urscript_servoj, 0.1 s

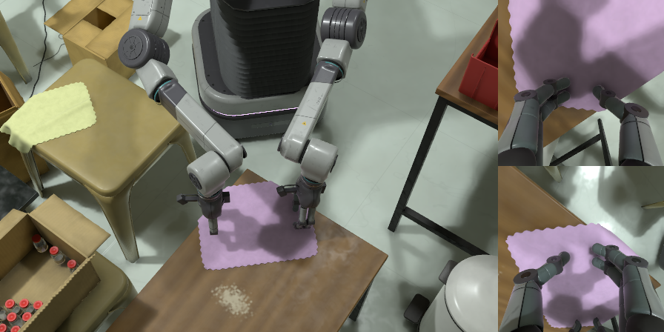R joints 82 24 -57 65 53 -88 -144, 803 -253 480, 0 1 -100, -100 8 0, 32, tips 0 -25 145, 12 24 147, -12 24 147. L joints 81 -17 -32 36 21 -78 33, 816 -33 470, 9 -18 -98, -100 -4 -9, 33, tips 0 26 146, 12 -24 147, -12 -24 147. Torso joints 21. Camera 1572 -267 1925, -54 7 -84, 15 99 -1
servoj([1.4231, 0.4168, -0.9899, 1.1335, 0.9325, -1.5338, -2.5106]) # right
rq_move(190) # right
set_thumb([0.000, -0.025, 0.145]) # right
set_index([0.012, 0.024, 0.147]) # right
set_middle([-0.012, 0.024, 0.147]) # right
servoj([1.4050, -0.2903, -0.5518, 0.6356, 0.3704, -1.3622, 0.5709]) # left
rq_move(189) # left
set_thumb([0.000, 0.026, 0.146]) # left
set_index([0.012, -0.024, 0.147]) # left
set_middle([-0.012, -0.024, 0.147]) # left
set_torso([0.021])

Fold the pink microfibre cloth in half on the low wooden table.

servoj([1.4311, 0.4078, -1.0022, 1.1072, 0.9283, -1.5256, -2.5441]) # right
set_thumb([0.000, -0.026, 0.145]) # right
set_index([0.012, 0.024, 0.146]) # right
set_middle([-0.012, 0.024, 0.146]) # right
servoj([1.4037, -0.2897, -0.5533, 0.6353, 0.3690, -1.3567, 0.5701]) # left
rq_move(187) # left
